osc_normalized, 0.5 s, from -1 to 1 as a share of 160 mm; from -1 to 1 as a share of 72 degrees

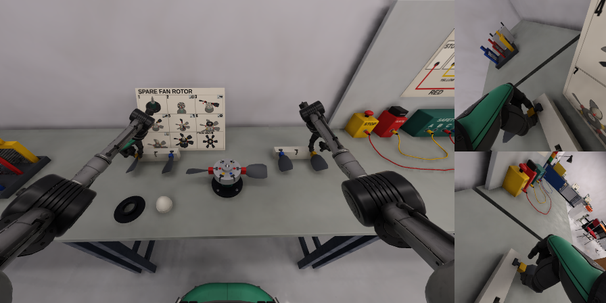R 622 -403 76, 0 0 -100, 2 -100 0, 19, tips 15 23 124, 15 71 126, 6 43 74, -10 41 65, -21 39 59. L 605 408 53, 1 0 -100, 2 -100 0, 1, tips 14 -35 124, 16 -59 126, 7 -43 65, -10 -41 58, -22 -41 52. Base. Head 0 39. Camera 119 1 536, 73 0 -69, 0 -100 0

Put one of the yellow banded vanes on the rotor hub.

[0.000, 0.000, 0.000, 0.000, 0.000, 0.000, 0.61, 0.000, 0.000, 0.000, 0.000, 0.000, 0.000, 0.000, 0.000, 0.000, 0.000, 0.000, 0.000, 0.000, 0.000, 0.000, 0.000, 0.003, 0.077, 0.000, 0.000, 0.000, 1.00, 0.006, -0.001, 0.000, 0.000, 0.000, 0.000, 0.000, -0.011, -0.007, -0.006, -0.016, -0.013, -0.001, -0.003, -0.007, 0.000, 0.000, 0.000, 0.000, 0.000]
